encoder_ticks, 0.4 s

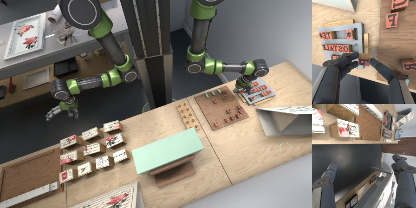R joints 70 -15 125 0 -100 0, 218 -595 1083, 26 -72 -65, 22 -61 76, 126, tips 0 -75 146, 12 74 147, -12 74 147. L joints 73 -6 98 7 -109 21, 178 562 934, -2 36 -93, 5 -93 -36, 23, tips 0 21 145, 12 -20 146, -12 -19 146. Torso joints 828. Base. Camera 611 -22 1799, -46 -2 -89, 15 98 -10
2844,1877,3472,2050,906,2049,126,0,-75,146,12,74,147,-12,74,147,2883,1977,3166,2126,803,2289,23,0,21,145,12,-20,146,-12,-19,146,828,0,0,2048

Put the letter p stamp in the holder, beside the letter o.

2844,1877,3472,2050,906,2049,126,0,-75,146,12,74,147,-12,74,147,2899,1998,3143,2041,793,2021,8,0,13,142,12,-13,144,-12,-13,144,828,0,0,2048
